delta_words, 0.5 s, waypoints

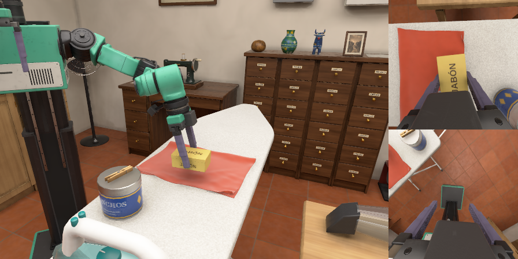R -483 110 672, 0 100 0, -93 0 -37, 80. L -10 359 655, 24 97 -9, -34 0 -94, 59. Camera 1309, 0 38 92, 100 0 0

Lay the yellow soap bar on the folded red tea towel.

R left 1 tipaway 0 L right 16 down 31 away 76 tipaway 0 close 10
